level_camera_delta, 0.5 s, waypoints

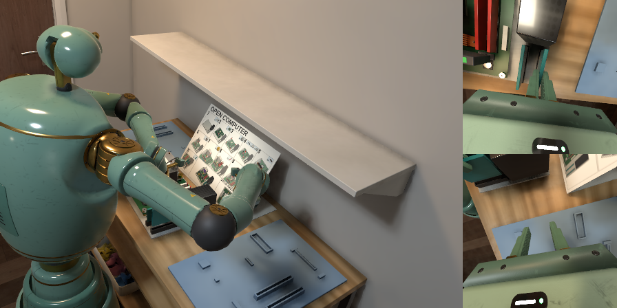R 88 822 941, -19 94 29, 84 0 55, 39. L -115 854 1012, 20 97 13, 53 0 -85, 6. Base. Camera 964, 6 53 85, 99 -11 0

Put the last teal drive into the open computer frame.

R500500500 L499512500500499499494 B500500500
